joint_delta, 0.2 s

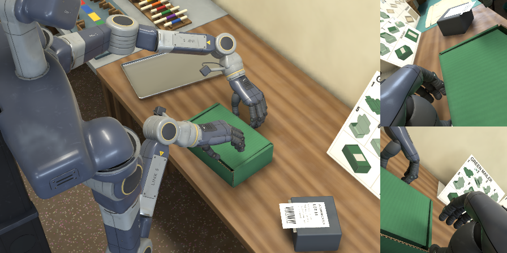R joints -24 4 -11 124 -36 -83 27, 442 -103 136, 32 -14 -94, 94 -6 33, 41, tips 15 20 124, 21 75 125, 4 77 125, -12 77 122, -27 79 109. L joints 12 74 -93 32 -46 64 108, 598 16 54, -17 -19 -97, -21 97 -15, 40, tips 15 -19 125, 21 -74 125, 4 -74 125, -12 -75 122, -27 -77 109. Torso joints 595. Base. Camera -173 -942 1259, 37 61 -70, 84 -55 -3

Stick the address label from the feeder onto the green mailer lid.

R504402500528408601564499t500499500i500501500m500501500r500499500l500498500 L500500500499500500500499t500501500i500500500l500500500 B500500500
